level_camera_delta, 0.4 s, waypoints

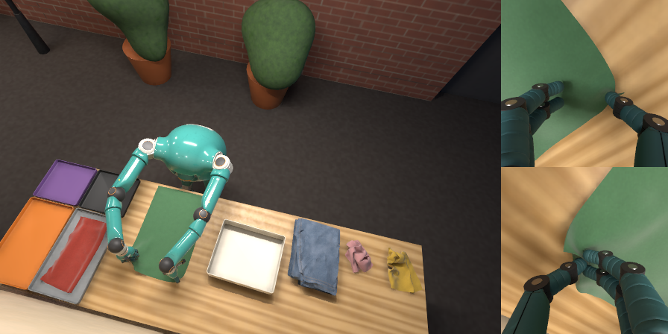R -577 1633 294, 4 100 -8, 85 1 53, 0, tips 0 -6 145, 12 6 145, -12 4 146. L -336 1651 223, -1 100 -1, 53 0 -85, 52, tips 0 35 145, 12 -34 147, -12 -34 147. Base. Camera 2483, 5 87 48, 100 -5 0

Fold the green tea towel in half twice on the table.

R500500500t500525484i500481491m500480489 L500508498500500500501t500500500i500500499m500500500 B500500500
